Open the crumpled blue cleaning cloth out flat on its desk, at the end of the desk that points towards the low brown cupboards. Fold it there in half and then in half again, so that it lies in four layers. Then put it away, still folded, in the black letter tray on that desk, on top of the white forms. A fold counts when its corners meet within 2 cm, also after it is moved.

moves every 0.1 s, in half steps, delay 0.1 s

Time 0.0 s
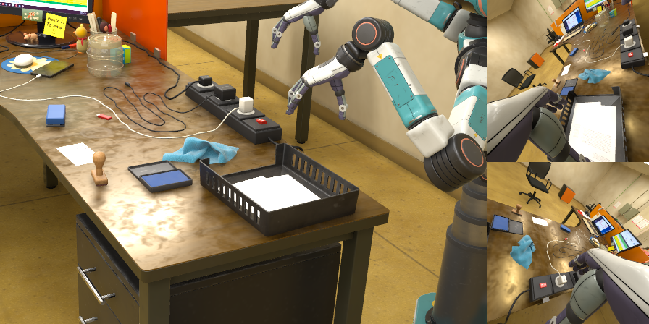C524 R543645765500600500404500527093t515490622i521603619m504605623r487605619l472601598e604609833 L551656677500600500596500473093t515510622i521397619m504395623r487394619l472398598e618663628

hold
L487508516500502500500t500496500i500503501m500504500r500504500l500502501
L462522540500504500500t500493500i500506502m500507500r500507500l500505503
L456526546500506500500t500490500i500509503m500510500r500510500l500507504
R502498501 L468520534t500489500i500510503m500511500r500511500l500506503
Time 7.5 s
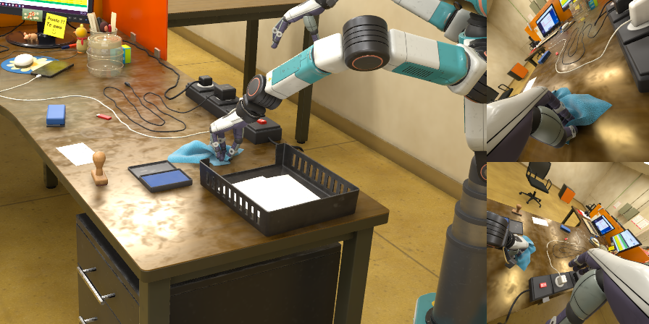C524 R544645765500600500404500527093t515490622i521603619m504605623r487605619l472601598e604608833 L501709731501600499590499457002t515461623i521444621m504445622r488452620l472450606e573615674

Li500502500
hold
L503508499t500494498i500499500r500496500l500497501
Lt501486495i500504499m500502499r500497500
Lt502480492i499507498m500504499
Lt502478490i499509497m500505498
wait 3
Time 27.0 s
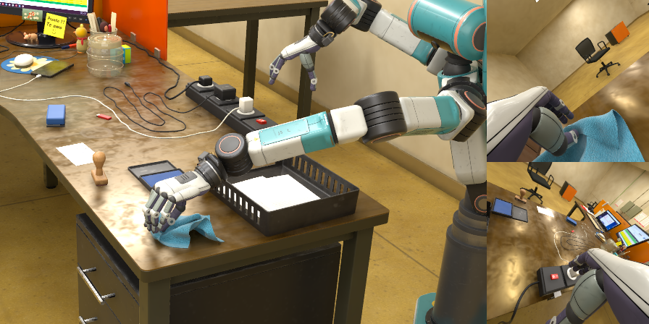C524 R543670765500600500404500527093t515490622i521603619m504605623r487605619l472601598e595636836 L466705626465591480580540545022t515471622i521434623m504434623r488435619l472434608e581648649

L477496528499500502500r500499500
L473498528497500505500
L469498523496500507500
L468496517495500508500
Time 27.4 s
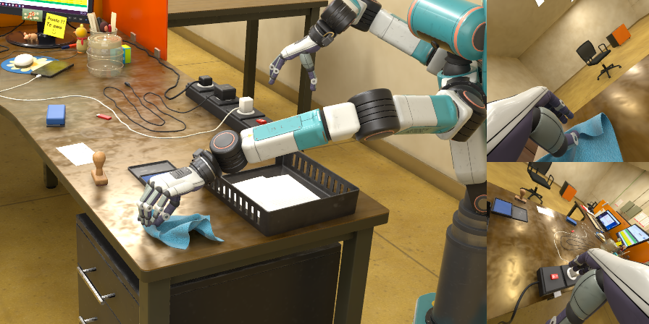C524 R543670765500600500404500527093t515490622i521603619m504605623r487605619l472601598e595635836 L461705631463591479579543545023t515471622i521434623m504434623r487433619l472432608e578648653

L467494514495500511500
L465494513494500513500
L465494513493500510500
L465492513
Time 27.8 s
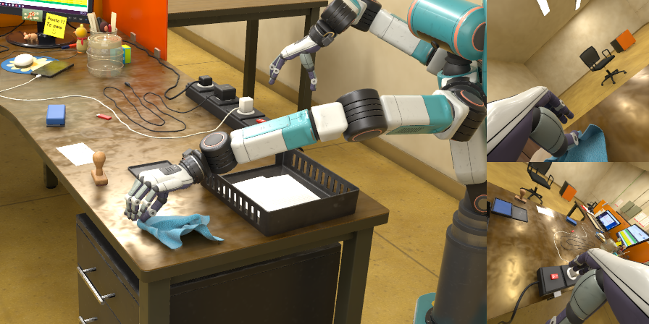C524 R543670765500600500404500527093t515490622i521603619m504605623r487605619l472601598e595635836 L454704635457587475575550543023t515471622i521434623m504434623r487433619l472432608e572652659

L466488512
L468484513499500502500
L474476514
R499500502 L494452517
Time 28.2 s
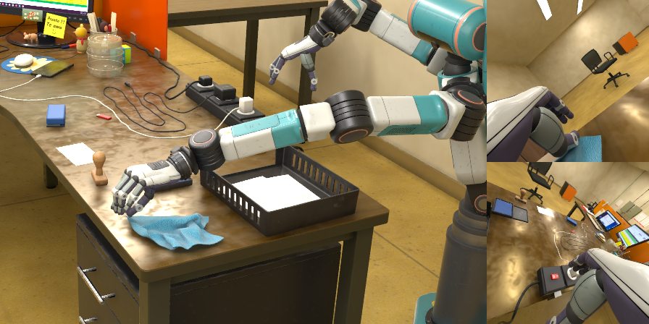C524 R544670765500600500404500527093t515490622i521603619m504605623r487605619l472601598e595635836 L446701637455585474574552542023t515471622i521434623m504434623r487433619l472432608e565657670

L517430514501500498500
L533428512505500492500
L540444509511500483500
R500500500 L545456508515500476500
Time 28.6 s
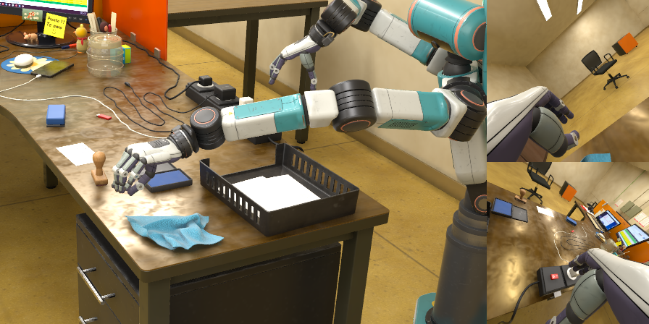C524 R543670765500600500404500527093t515490622i521603619m504605623r487605619l472601598e595635836 L448689640457587475575550543023t515471622i521434623m504434623r487433619l472432608e569647666

L552458508516500472500
L553460506516500472500
L552462508516500472500
L552464508516500472500
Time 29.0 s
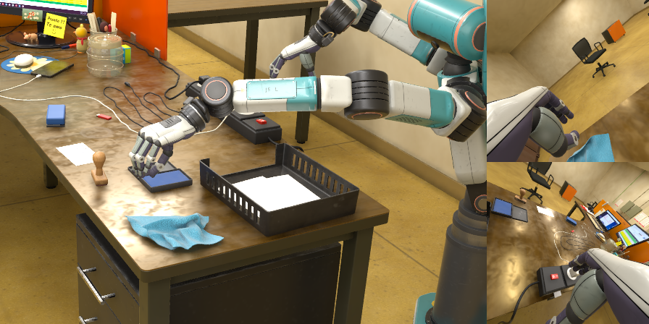C524 R543670765500600500404500527093t515490622i521603619m504605623r487605619l472601598e595635836 L459681642474595485583530547023t515471622i521434623m504434623r487433619l472432608e575639660

L545466508515500474500
L526480505
hold
hold
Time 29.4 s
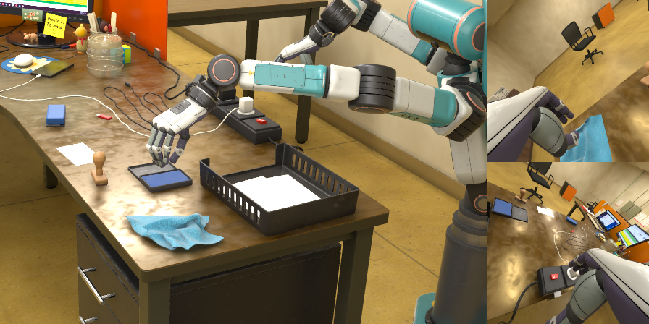C524 R543670765500600500404500527093t515490622i521603619m504605623r487605619l472601598e596636836 L469675644491599495587511549023t515471622i521434623m504434623r487433619l472432608e577636659

L500498500500500500500
L501500498
L502502497500502500500t500502500i500498500m500498500r500498500l500497500
L502514497498510496500t500506500i500494500m500494500r500494500l500494500
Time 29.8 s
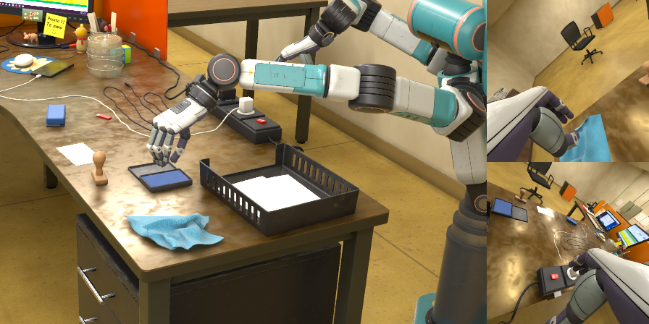C524 R543670765500600500404500527093t515490622i521603619m504605623r487605619l472601598e596635836 L469675644491599495587511549023t515471622i521434623m504434623r487433619l472432608e577636659

L502528497494518494500t500509500i500491500m500491500r500491500l500491499
L504534498494522494500t500511500i500489500m500489500r500489500l500490499
L504534498495522492500t500511500i500489500m500489500r500489500l500490498
L503532499493522493500t500512500i500489500m500489500r500489500l500491498
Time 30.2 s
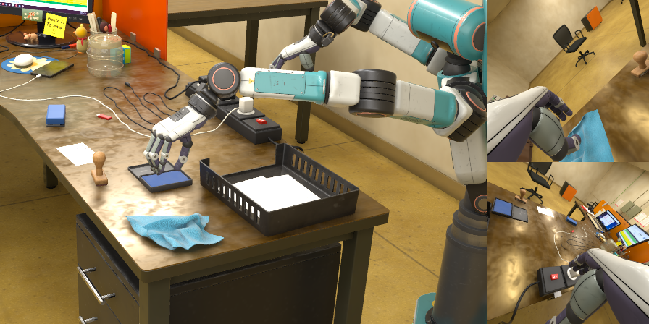C524 R543670765500600500404500527093t515490622i521603619m504605623r487605619l472601598e595635836 L470681643494600492593508536043t515481622i521423623m504423623r487423619l472422607e577640657

L503532499493522493500t500512500i500489499m500489500r500489500l500491498
L505534496494520494500t500511500i500489499m500489500r500489500l500492497
L505534496494520494500i500493499l500493497
L504534498495522492500
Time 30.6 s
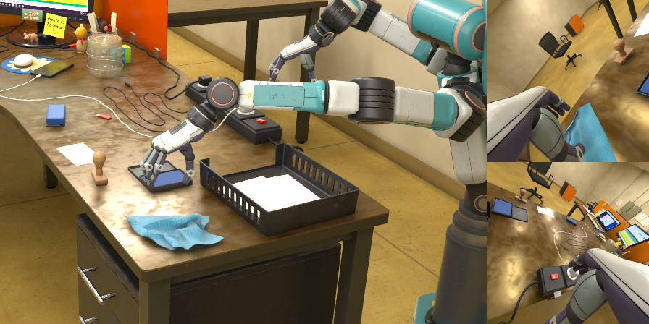C524 R543670765500600500404500527093t515490622i521603619m504605623r487605619l472601598e595635836 L470687643498599488597505523067t515493622i521411623m504411623r487411619l472412605e577642656

L504532498495522492500t500502500
L504532498494520494500
L504532498494518494500
L503532499
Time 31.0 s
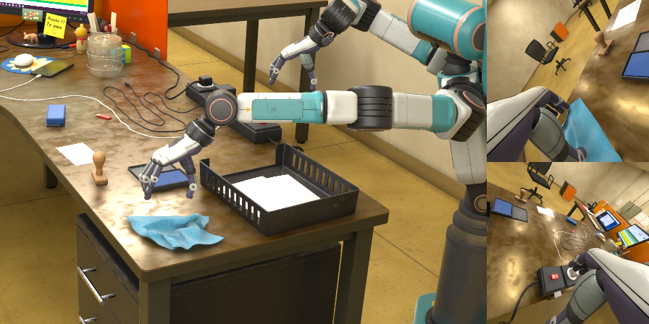C524 R543670765500600500404500527093t515490622i521603619m504605623r487605619l472601598e595635836 L471696642501599483600500505075t515497622i521408622m504407623r487407619l472408603e576647655

L503534499498504499500
L503534499
L501532498
L503532499
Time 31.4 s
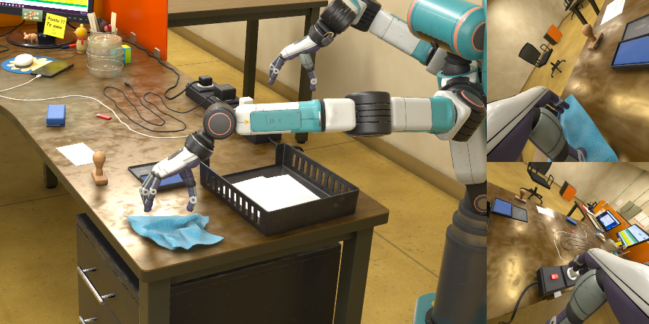C524 R543670765500600500404500527093t515490622i521603619m504605623r487605619l472601598e595636836 L471704642502598482600499501075t515497622i521408622m504407623r487407619l472408603e576650655

L502528501
hold
L498504503
hold
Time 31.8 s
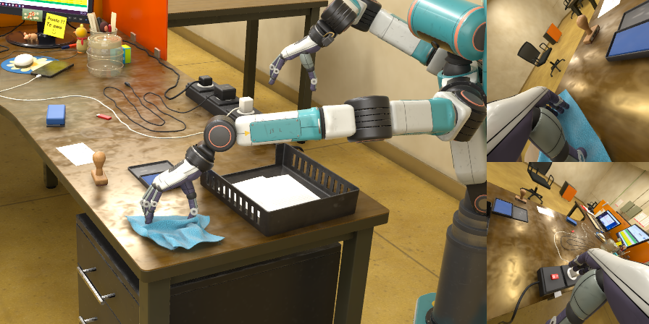C524 R543670765500600500404500527093t515490622i521603619m504605623r487605619l472601598e595635836 L472709642502598482600498501075t515497622i521408622m504407623r487407619l472408603e576651654

hold
hold
L503500499
L504502498
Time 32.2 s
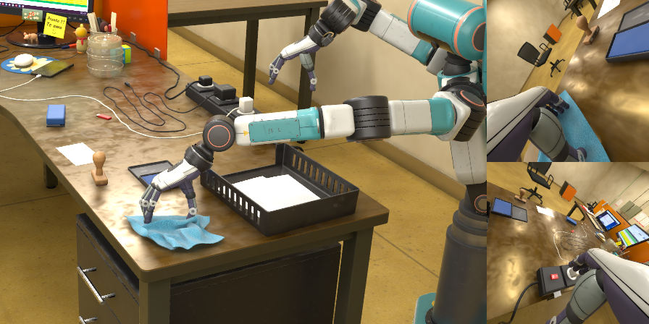C524 R543670765500600500404500527093t515490622i521603619m504605623r487605619l472601598e595636836 L471709642502598482600499501075t515497622i521408622m504407623r487407619l472408603e576652655

L502504497
L501506498
hold
hold
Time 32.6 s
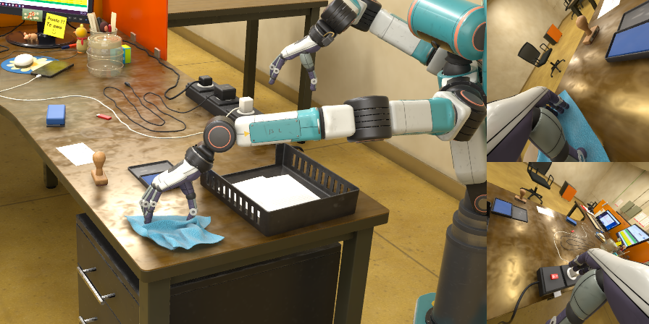C524 R543670765500600500404500527093t515490622i521603619m504605623r487605619l472601598e595635836 L471709642501598482600499501075t514498622i521408622m504407623r487407619l472408603e576652654

L506504494500496500500t501502500i500498500m500498500r500498500l500498499
L519506479500484500500t501506500i500495499m500495500r500495500l500496498
L534506462501470498500t501507500i500495499
L542506453501464498500t501506500i500495499
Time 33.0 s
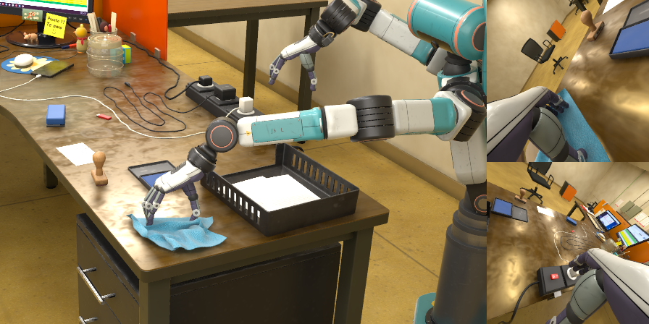C524 R543670765500600500404500527093t515490622i521603619m504605623r487605619l472601598e595636836 L474709639502598482600499509080t515500622i521405621m504404623r487404619l472405602e577651653

L542506453500464500500t501505500
L545506453500466500500
L545506453500468500500
L545506453498468499500t500499500m500501500r500501500l500501500
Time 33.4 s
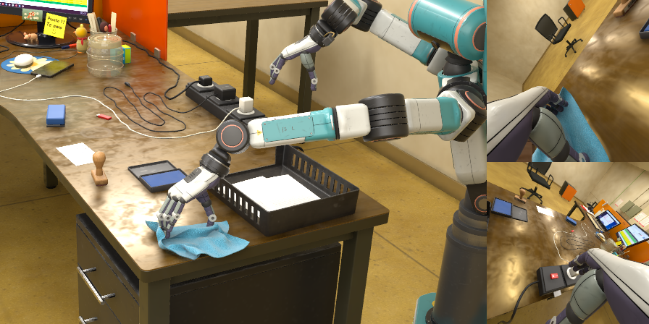C524 R544670765500600500404500527093t515490622i521603619m504605623r487605619l472601598e596635836 L484709629507599485593499537088t516505622i521401620m504403623r487402619l472404601e584648647

L545506448497472501500t500493501i500503501m500502500r500505500l500503502
L545506446499484502500t500487501i500506501m500504500
L537508450500494500500t500485501i500507501m500504500l500503501
L522508469t499489501i500504501r500503500l500503501
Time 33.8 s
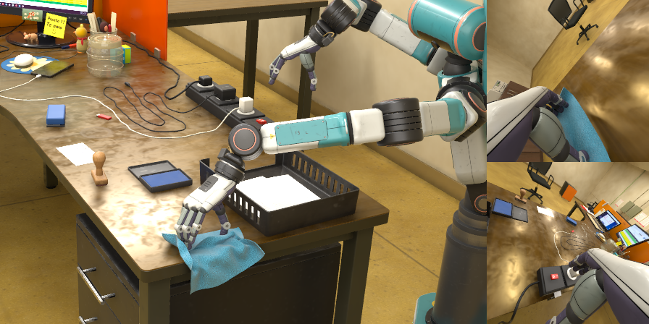C524 R543670765500600500404500527093t515490622i521603619m504605623r487605619l472601598e595636836 L491709620509599485587499549079t516500622i521405621m504405623r487406619l472407603e589648642

Lt499491500i500505501m500506500r500505500l500504502
Lt499495500i500503501r500507500l500505502
Lt500498499
Lm500502500r500504500l500504501
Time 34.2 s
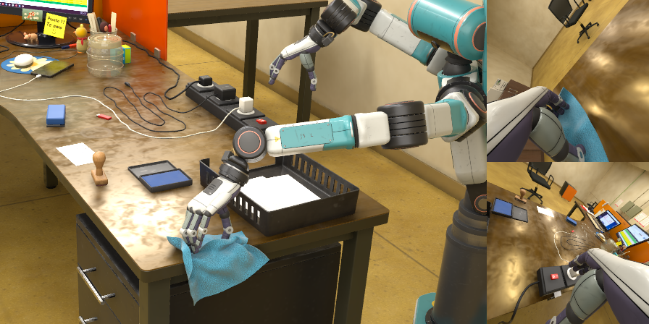C524 R543670765500600500404500527093t515490622i521603619m504605623r487605619l472601598e595636836 L493709617510598485587499549068t515493622i521409622m504412623r487413619l472412605e591649640

Lr500503500
hold
Lm500501500l500501501
Lr500501500
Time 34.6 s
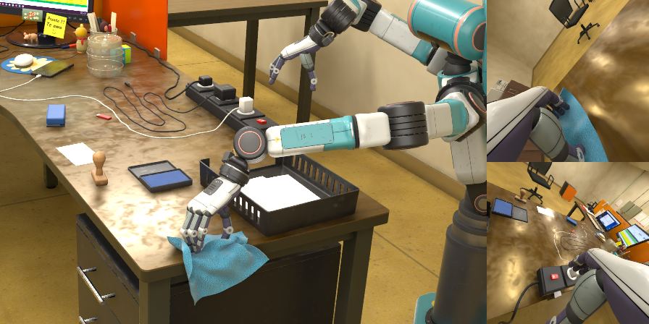C524 R543670765500600500404500527093t515490622i521603619m504605623r487605619l472601598e595635836 L493709617509598485587500549067t515493622i521410623m504412623r488416619l472415605e592649640

hold
hold
hold
hold
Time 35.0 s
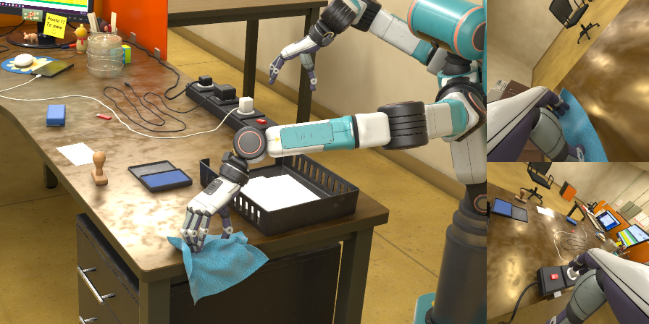C524 R543670765500600500404500527093t515490622i521603619m504605623r487605619l472601598e595635836 L493709617509598485587500549066t515493622i521410623m504413623r488416619l472415606e592649640

hold
Lt500501500
L500508500
hold
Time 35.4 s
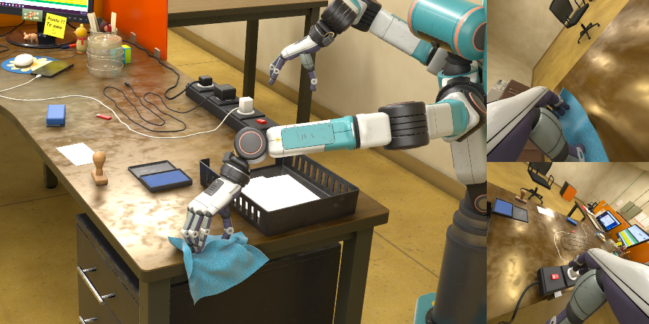C524 R543670765500600500404500527093t515490622i521603619m504605623r487605619l472601598e595635836 L493709617509598485587500549066t515492621i521410623m504413623r488416619l472415606e592649640

hold
hold
L495508508
L483508527
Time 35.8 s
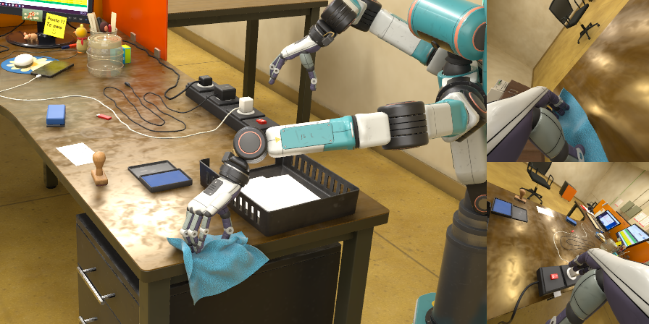C524 R543670765500600500404500527093t515490622i521603619m504605623r487605619l472601598e595636836 L492709618509598485587500549067t514493621i520410623m504413623r488416619l472415606e591648640

L474508540
L472508544498500499500
L472506544
L472506546
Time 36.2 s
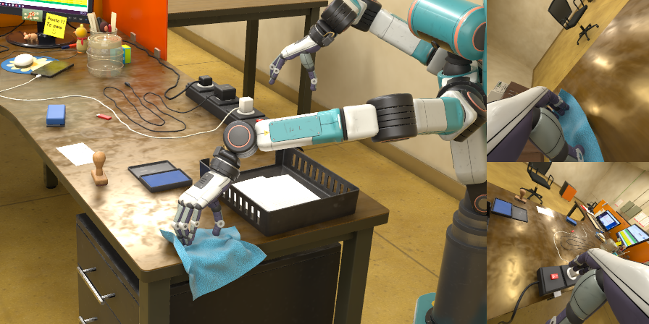C524 R544670765500600500404500527093t515490622i521603619m504605623r487605619l472601598e595635836 L487709625509598484587500549067t513493621i520410623m504413623r488416619l472415606e586647645

L473508549
L473506549
L474506548
L476506549
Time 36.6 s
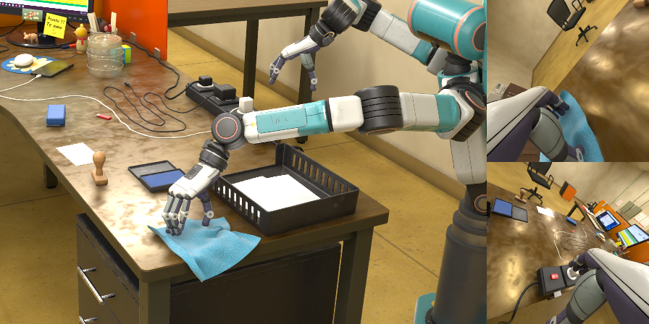C524 R543670765500600500404500527093t515490622i521603619m504605623r487605619l472601598e595635836 L481709635509598484587500549067t513493621i520410623m504413623r488416619l472415606e580645651

L477508550
L476506549
L473506549
L474506548
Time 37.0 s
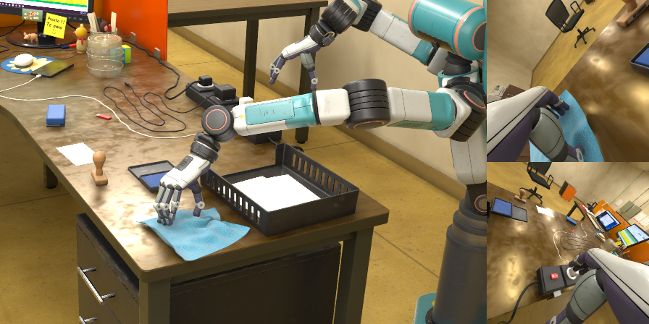C524 R544670765500600500404500527093t515490622i521603619m504605623r487605619l472601598e596635836 L475709647509598484587500549067t513493621i520410623m504413623r488416619l472415606e573645661

L482506536
L492506519
hold
hold
